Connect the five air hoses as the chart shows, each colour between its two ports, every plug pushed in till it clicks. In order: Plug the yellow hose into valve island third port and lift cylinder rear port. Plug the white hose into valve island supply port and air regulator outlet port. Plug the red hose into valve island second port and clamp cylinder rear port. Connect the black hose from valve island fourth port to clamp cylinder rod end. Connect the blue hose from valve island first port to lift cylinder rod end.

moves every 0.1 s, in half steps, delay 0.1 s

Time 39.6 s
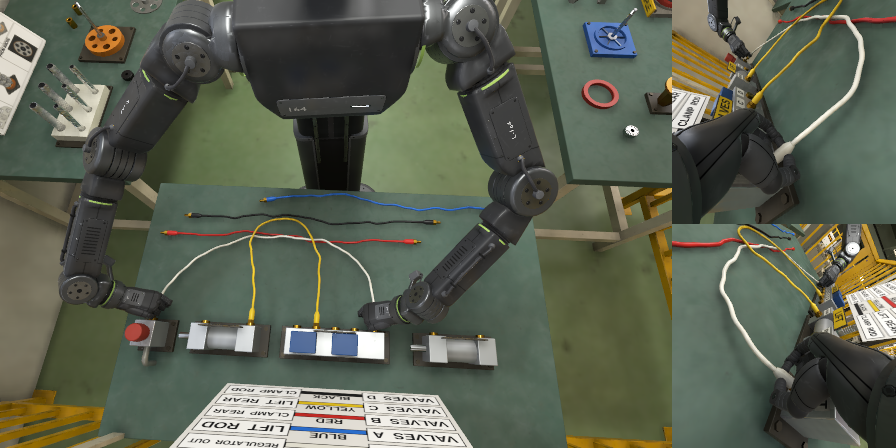C570 R385729277499598482600500494003t515528590i516549592m505538553r492536547l482535543e389652344 L524730270500599483600500500004t517473591i516452590m505462553r491464547l481464543e589651325

L504498508
L503498515497500500500
L503496515493500499500
L501496511490500500500
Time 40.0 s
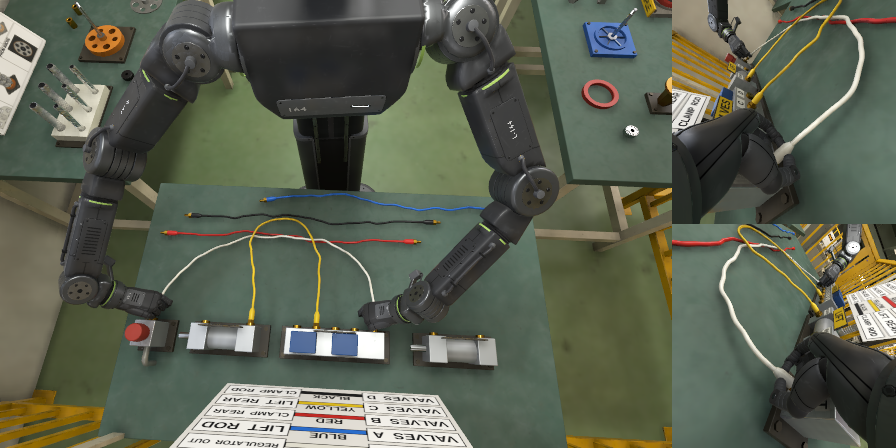C570 R385729277499598482600500494003t515528590i516549592m505538553r492536547l482535543e389652344 L524730271500598483600500500004t517473591i516452590m505462553r491464547l481464543e591651326

L500496503
L501498496
L500498490
L500498487t499491496i501505498
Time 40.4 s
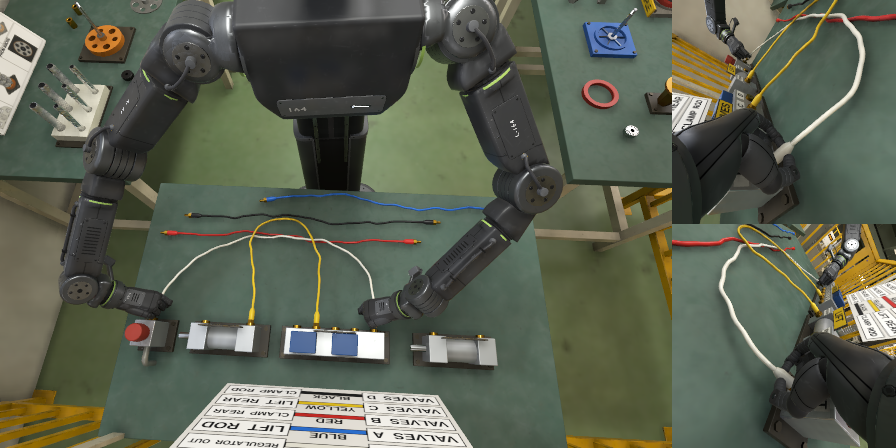C570 R385729277499598482600500494003t515528590i516549592m505538553r492536547l482535543e389652344 L524730272500598479600500500004t516473591i516452590m505462553r491464547l481464543e591651326

L500498490
hold
hold
hold
